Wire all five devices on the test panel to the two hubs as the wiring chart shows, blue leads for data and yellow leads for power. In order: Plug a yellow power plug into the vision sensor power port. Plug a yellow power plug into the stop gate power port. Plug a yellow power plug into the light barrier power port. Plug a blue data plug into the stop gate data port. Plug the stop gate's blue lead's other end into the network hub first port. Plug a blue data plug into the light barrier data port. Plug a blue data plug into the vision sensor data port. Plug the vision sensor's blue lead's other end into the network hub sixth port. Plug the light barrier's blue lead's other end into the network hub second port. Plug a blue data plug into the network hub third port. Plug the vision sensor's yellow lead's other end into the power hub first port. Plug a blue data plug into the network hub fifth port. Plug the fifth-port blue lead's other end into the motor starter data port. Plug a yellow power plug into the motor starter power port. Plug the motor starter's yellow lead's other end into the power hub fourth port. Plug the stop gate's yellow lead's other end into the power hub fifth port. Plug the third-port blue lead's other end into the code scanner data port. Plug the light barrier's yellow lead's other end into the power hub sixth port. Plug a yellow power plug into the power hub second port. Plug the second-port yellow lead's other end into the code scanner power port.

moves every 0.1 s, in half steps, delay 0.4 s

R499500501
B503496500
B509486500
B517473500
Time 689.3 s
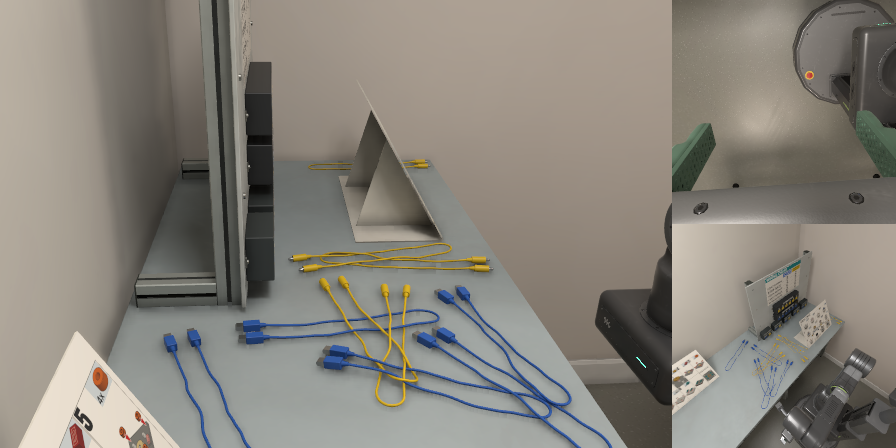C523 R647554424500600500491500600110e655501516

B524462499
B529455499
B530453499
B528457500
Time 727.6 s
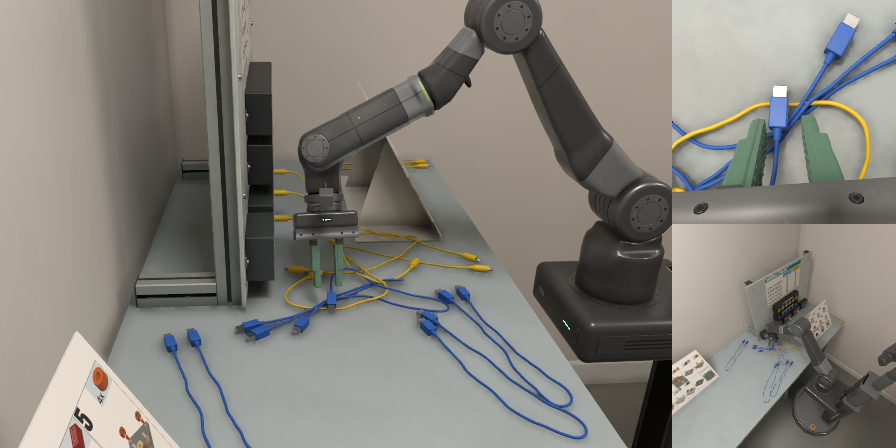C523 R494641508505593463401500486026e563527524

R504506496511506503500
R503508494510504502500
R503510494508502500500
R503512497
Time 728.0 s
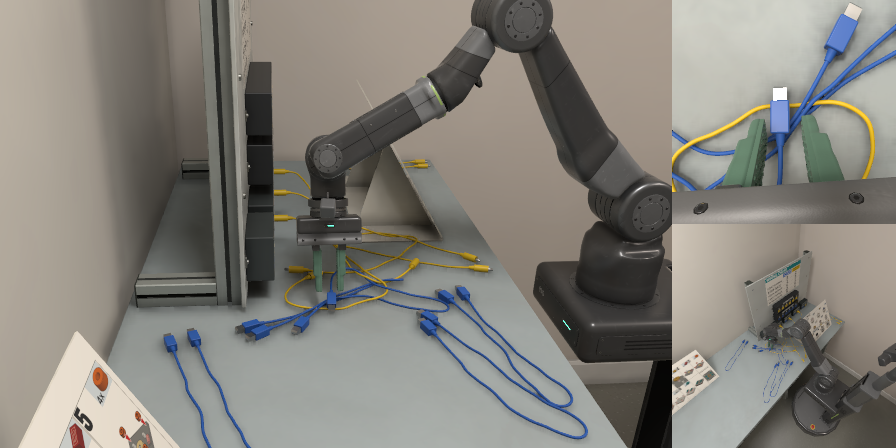C523 R495643507503596474400501491026e565526520

R503510500501502501500
R503506500500502500500
hold
hold
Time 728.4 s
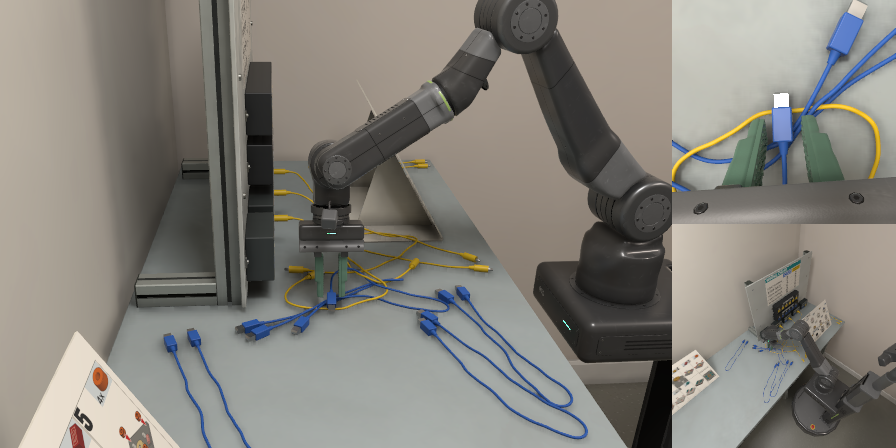C523 R495645506501598480400500494026e565527518

R501498501500500500474
hold
hold
hold
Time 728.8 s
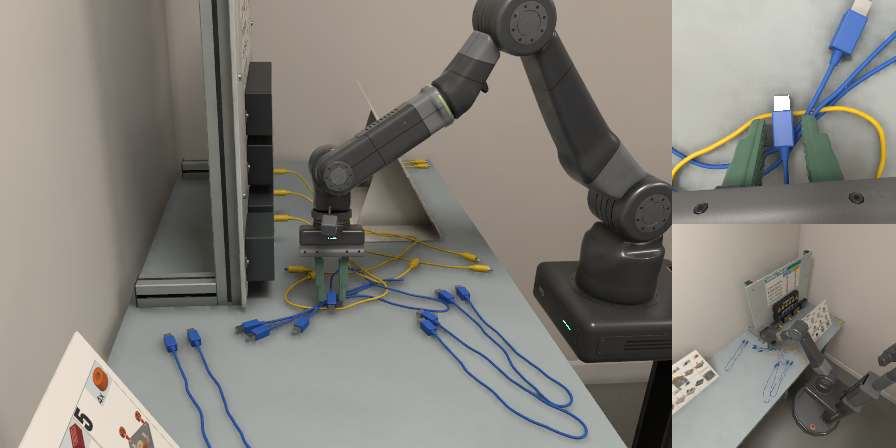C523 R495646506501598480400500495026e565527518

hold
hold
hold
hold
hold
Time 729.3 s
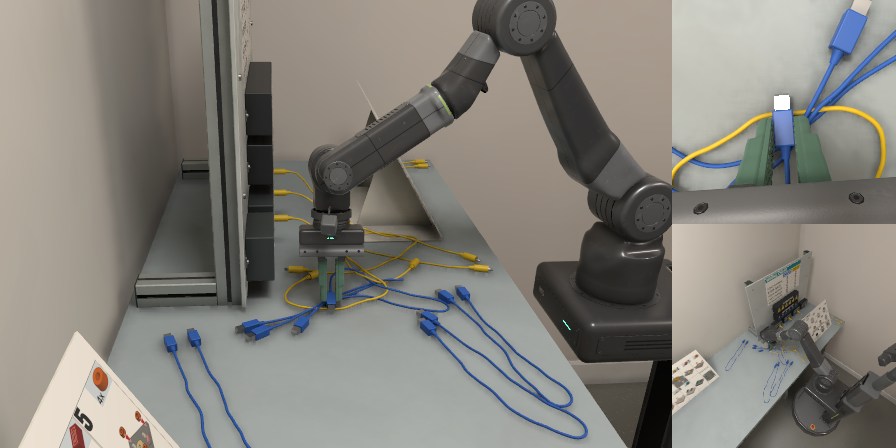C523 R495646506501598480400500495015e564527518

R500472503500504500500
R500440506500510500500
R498410513500522500500
R495398518499536501500
R492400529496548501500
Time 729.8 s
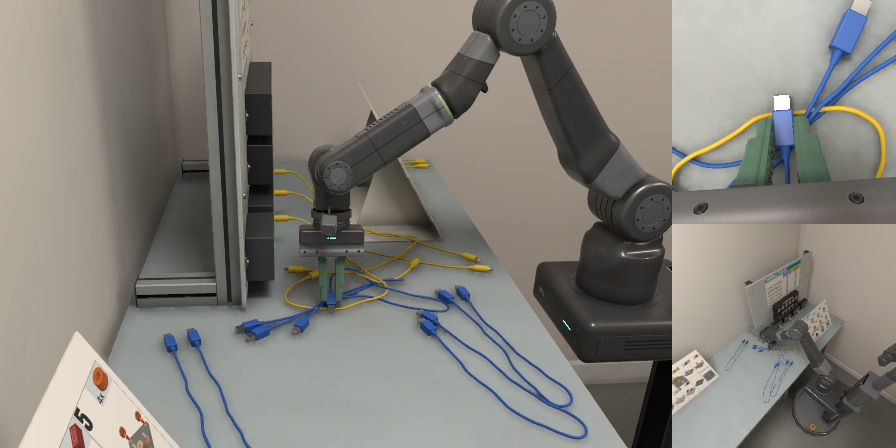C523 R495646506501598480400501496015e565526518

R494414541493558501500
R497440555490566504500
R496462566487572507500
R496480575485576511500
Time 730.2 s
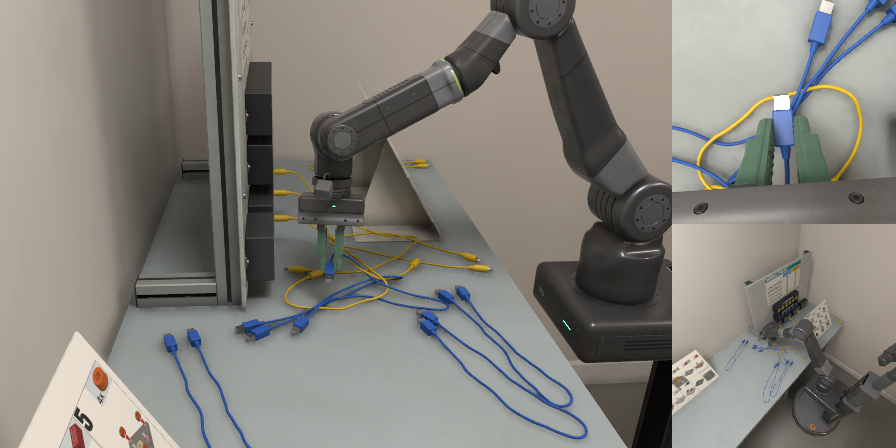C523 R494627509496598480401500516015e576518522

R496490578488576514500
R496498581490576515500
R494508582492574515500
R489528582497566511500
